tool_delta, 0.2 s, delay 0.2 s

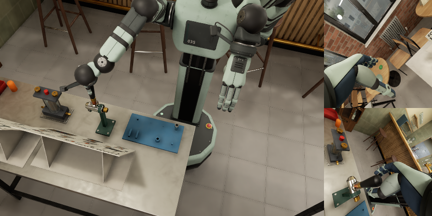R -250 835 669, 1 100 -1, -22 1 97, 41, tips 12 13 104, 20 66 105, 6 66 105, -8 34 54. L 198 574 454, 0 100 0, 27 0 96, 81, tips 13 10 103, 18 -89 104, 3 -89 105, -11 -90 102. Base. Camera 1126, 4 82 57, 100 -4 0

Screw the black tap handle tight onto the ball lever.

R498499499499500399501t499500500i500500500m500500500r500500501 L499500500 B500500500
